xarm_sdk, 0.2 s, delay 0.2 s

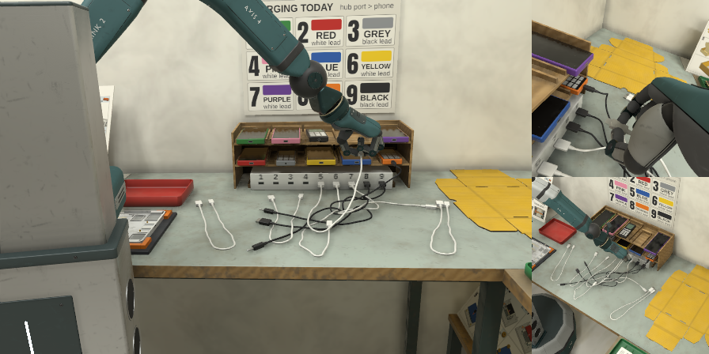R 189 -618 927, 38 -12 -92, -34 -94 -1, 0, tips 18 35 106, 19 55 107, 6 45 63. Base. Camera -742 -263 1178, 95 -14 -29, -15 -99 -3
arm.set_servo_cartesian([188.9, -618.1, 926.9, -179.3, -23.7, -19.9])
arm.set_gripper_position(0)
arm.move_thumb(17.8, 35.0, 106.2)
arm.move_index(18.8, 55.2, 107.1)
arm.move_middle(6.4, 44.8, 63.0)
base.move(0.0, 0.0, 0.0)

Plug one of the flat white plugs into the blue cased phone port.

arm.set_servo_cartesian([239.0, -633.3, 886.1, -179.9, -24.0, -15.6])
arm.move_thumb(20.7, 55.2, 94.0)
arm.move_index(22.8, 37.2, 94.8)
arm.move_middle(6.4, 44.3, 63.4)
